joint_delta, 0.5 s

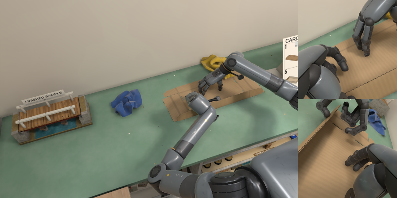R joints 46 34 -33 75 80 -74 -51, 645 -123 16, 2 1 -100, 18 98 2, 88, tips 16 -7 123, 28 98 125, 6 99 124, -17 99 121. L joints 35 34 -52 108 21 -69 70, 577 3 30, 1 -26 -97, -100 5 -2, 30, tips 17 -14 109, 27 -78 109, 6 -44 75, -13 -40 67. Torso joints 655. Camera -50 464 1027, 60 -19 -77, -38 -92 -7

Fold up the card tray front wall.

R500492492478499501489498t501502500i500500500m500500501r500500500 L525488492444515530492499t500499499i500500500m500500500r500500500
